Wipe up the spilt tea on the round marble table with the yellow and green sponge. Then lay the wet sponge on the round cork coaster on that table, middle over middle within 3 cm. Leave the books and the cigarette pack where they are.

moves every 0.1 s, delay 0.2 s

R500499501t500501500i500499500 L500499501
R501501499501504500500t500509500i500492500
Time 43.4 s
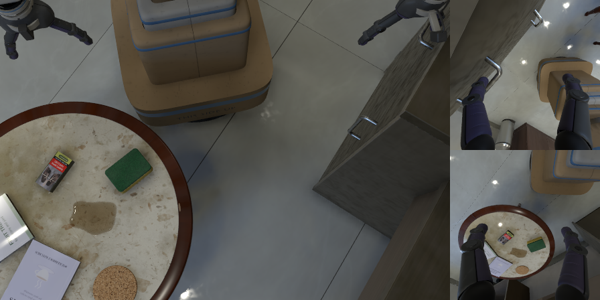C576 R414702351500600500598500521126t500426646i500574647e361627366 L588703360500600500402500479126t500575646i500426647e592620415

R502505495504510501500t500509503i500487504
R504510491507518501500t500503500i500496500e510500489
R506514487510524500500t500501499i500498499e512502487
R506516485510527499500t500500498i500501498
R505517484510529498500t500502499i500499499 L499498501
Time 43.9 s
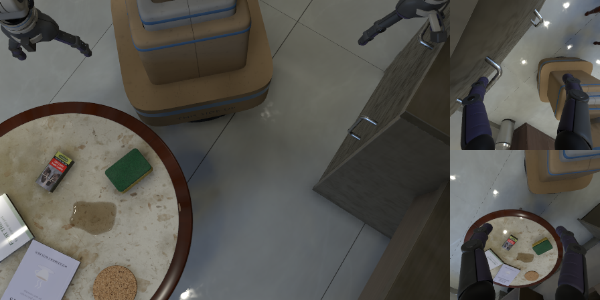C576 R415705349499600508600500501115t500433647i500564648e364627363 L588703360500600500402500479126t500575646i500426647e592620415

R505517485510530496500t500509502i500487502
R505517485510529495500t500521503i500468502
R505517485510529494500t500506501i500492501
R505517485509529493500t500492498i500512498
R505517486508529492500i500520497
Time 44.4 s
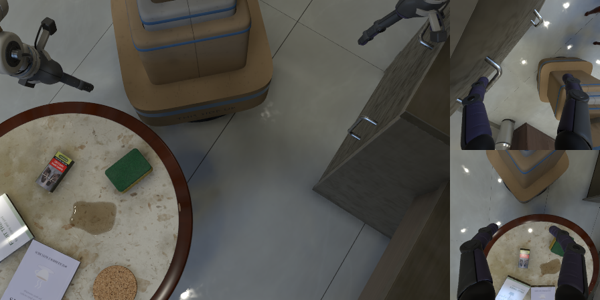C576 R419716339517595527584501445079t500449649i500544649e364639355 L588703360500600500402500479126t500575646i500426647e592620415

R505517486507530491500
R505517486506530491500
R505517486505529490500
R505517486504529489500
R505516487502529489500
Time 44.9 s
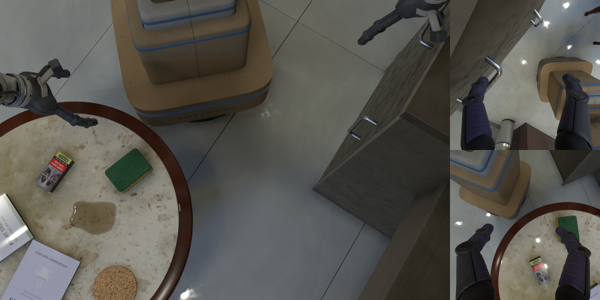C576 R423726331545586522542501409112t500436646i500563647e354653357 L588703360500600500402500479126t500575646i500426647e592620415

R506517488501530488500
R506517488500529488500
R506516488499529488500e483520521
R507516488497529488500e486516522
R509516488495530487500e490516517
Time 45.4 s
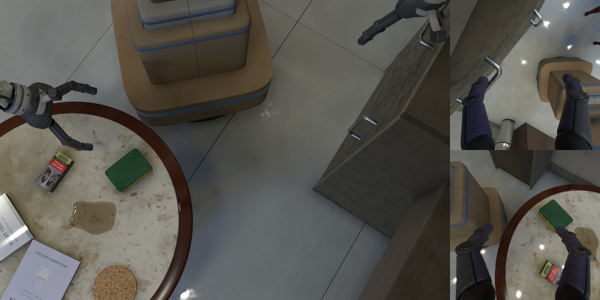C576 R426736323567574494491501400112t500435646i500564646e343666368 L588703360500600500402500479126t500575646i500426647e592620415

R510516488494530488500
R510515488494530489500
R511514488493529489500
R511511489492527491500
R510509492493523493500
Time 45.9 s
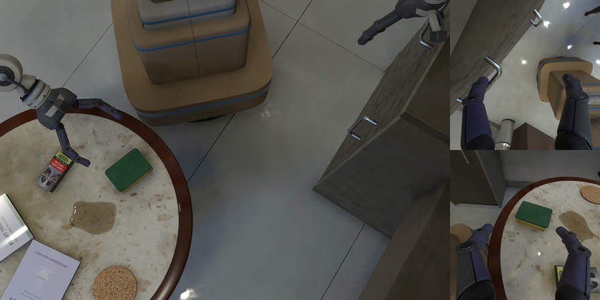C576 R431745314565558452440500420112t500435646i500564646e342675371 L588703360500600500402500479126t500575646i500426647e592620415

R507505496495515495500
hold
hold
R502498501499500500500
hold
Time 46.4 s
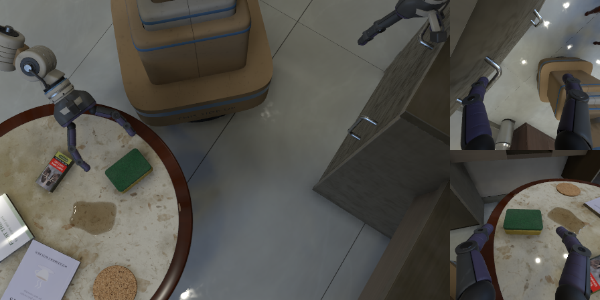C576 R433748311556550434423500436112t500435646i500564646e346683366 L588703360500600500402500479126t500575646i500426647e592620415

Rt500502500i500498500
R503502498t500504500i500496501
R509508493t500508501i500488502
R513513487t500502501i500495501
R515516485t500506501i500489501
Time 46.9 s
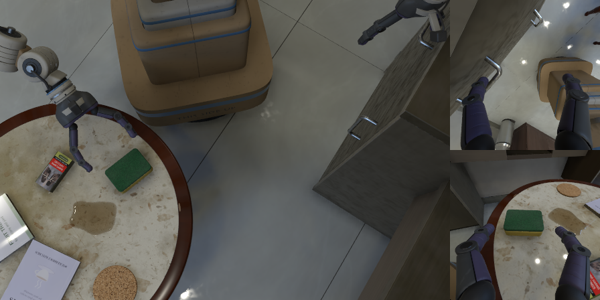C576 R435750310556550434423500436103t500440646i500559647e348685364 L588703360500600500402500479126t500575646i500426647e592620415

R515516485t500500499i500499499
R512513488t500501499i500499499
R507508492t500502499i500499499
R503503497t500504499i500497499
R502501499t500505500i500496500
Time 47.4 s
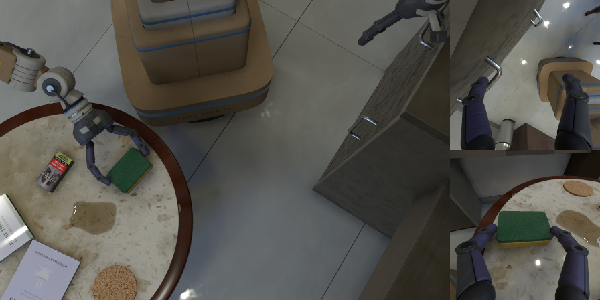C576 R442758302556550433423500436094t500443646i500554647e356690357 L588703360500600500402500479126t500575646i500426647e592620415

Rt500505500i500495500
R501500500i500495500
R501500500t500504500i500495500
Ri500494500
Rt500504500
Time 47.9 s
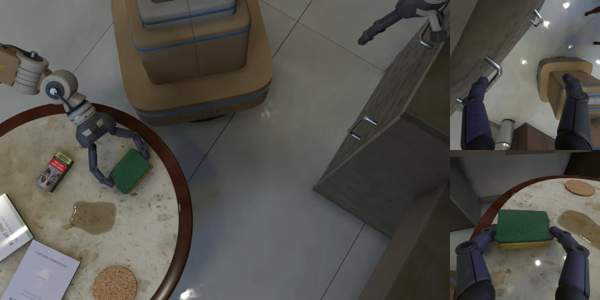C576 R443758302556550433423500436087t500448646i500551646e357691356 L588703360500600500402500479126t500575646i500426647e592620415

R500499500t500504500i500494500
Rt500499500i500494500
Rt500504501i500492501
R499496499t500510500i500485500
R497490496t500512500i500484500
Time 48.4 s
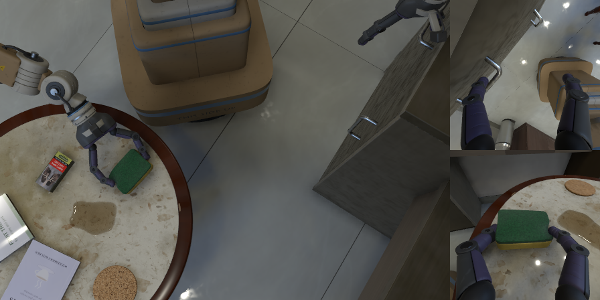C576 R443758302556550433423500436084t500448646i500548646e357691356 L588703360500600500402500479126t500575646i500426647e592620415

R494486492500503500500i500487500
R492484489500509500500t500508500
R491485487500514500500i500492499
R488488484500517500500t500507500i500491499
R487491481500518500500t500507499
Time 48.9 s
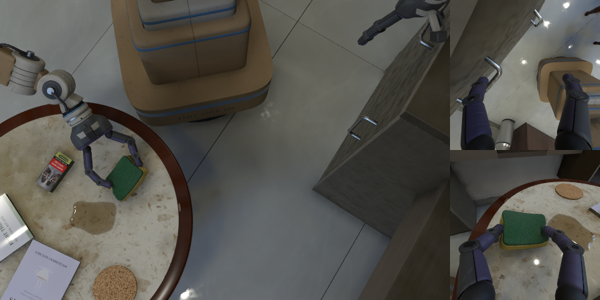C576 R439752297548550428416500445067t500456646i500539647e356688356 L588703360500600500402500479126t500575646i500426647e592620415

R487495480500518500500e508511496
R486500480500518500500t500506499i500492499e510516497
R487506481500518500500t500506500e513519497
R489509484499516500500i500492499e515521498
R491513488499512500500t500506500e515522500
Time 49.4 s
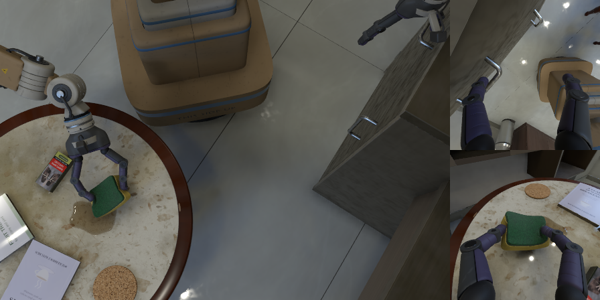C576 R431752285522550416403500475060t500460646i500536646e360694354 L588703360500600500402500479126t500575646i500426647e592620415

R494514492500508500500t500505500i500494500e512520502
R495514495t500505500i500495500e508518504
R496513497500502501500t500506499i500496500e505514504
Rt500507499i500497500
R498505500500500500500
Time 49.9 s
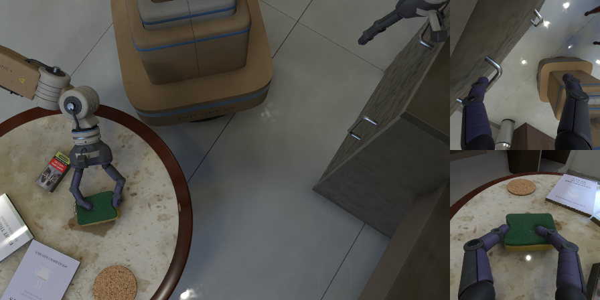C576 R428758281510550414401500488044t500465646i500525645e365703356 L588703361500600500402500479126t500575646i500426647e592620415

Ri500498501
hold
R495505504t500506499
R490508510501502500500i500498500e497508508
R484509513501504500500t500507499e495511512
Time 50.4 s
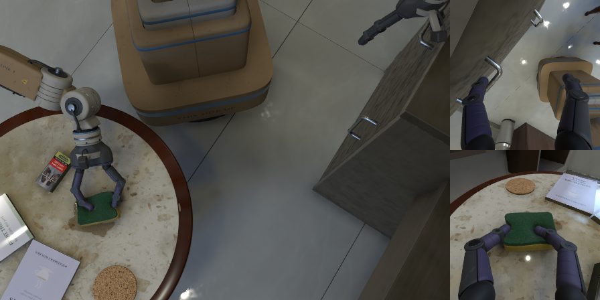C576 R428758281510550414401500488040t500467646i500523645e365703356 L588703360500600500402500479126t500575646i500426647e592620415

R478508510501505500500e492509514
R476507501500504501500e492506512
R478506490i500501501e494505510
R484506483501501501500e498506507
R491506479t500508499e504508503
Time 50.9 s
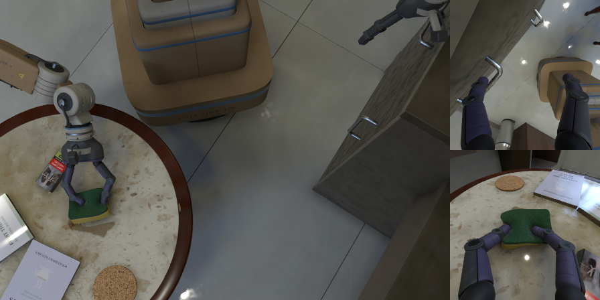C576 R421759283505549413400501494036t500466646i500518643e362706361 L588703360500600500402500479126t500575646i500426647e592620415

R500506478i500503502e511512499
R509506480e518515496
R516506485e522516496
R520505492e523516497
R521506500e520516500
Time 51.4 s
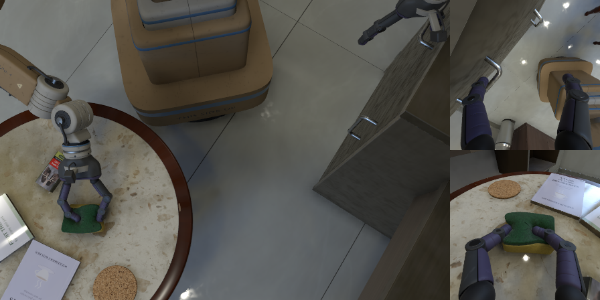C576 R421759273504550413400500496036t500469646i500521644e365711362 L588703360500600500402500479126t500575646i500426647e592621414

R520506510e515515504
R517505519i500492500e509512507
R511505523e502507507
R504505525e495503507
R494505523t500501501i500499499
